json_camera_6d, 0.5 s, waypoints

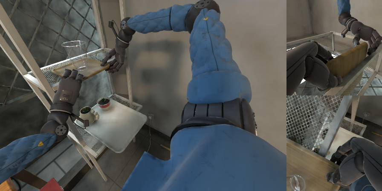R -198 -155 596, -73 68 -6, 19 29 94, 18, tips 17 28 124, 25 64 125, 6 61 125, -14 64 121. L -285 -68 489, -32 -51 80, -42 83 36, 17, tips 17 -30 124, 25 -63 125, 6 -63 125, -14 -62 121. Camera 1396, 0 -78 -62
{"right": {"position": [-0.198, -0.155, 0.596], "rotation": [-0.651, -0.678, 0.340, 0.190, 0.288, 0.939], "gripper": 0.018, "thumb": [0.017, 0.028, 0.124], "index": [0.025, 0.064, 0.125], "middle": [0.006, 0.061, 0.125], "ring": [-0.014, 0.064, 0.121]}, "left": {"position": [-0.285, -0.068, 0.489], "rotation": [0.848, 0.221, 0.481, -0.421, 0.834, 0.358], "gripper": 0.017, "thumb": [0.017, -0.030, 0.124], "index": [0.025, -0.063, 0.125], "middle": [0.006, -0.063, 0.125], "ring": [-0.014, -0.062, 0.121]}}

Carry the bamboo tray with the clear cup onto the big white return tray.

{"right": {"position": [-0.199, -0.155, 0.596], "rotation": [-0.649, -0.680, 0.340, 0.190, 0.289, 0.938], "gripper": 0.000, "thumb": [0.017, 0.040, 0.121], "index": [0.024, 0.056, 0.123], "middle": [0.006, 0.053, 0.124], "ring": [-0.013, 0.054, 0.121]}, "left": {"position": [-0.285, -0.068, 0.489], "rotation": [0.848, 0.222, 0.481, -0.421, 0.834, 0.357], "gripper": 0.003, "thumb": [0.017, -0.038, 0.124], "index": [0.025, -0.063, 0.125], "middle": [0.006, -0.052, 0.125], "ring": [-0.014, -0.053, 0.121]}}
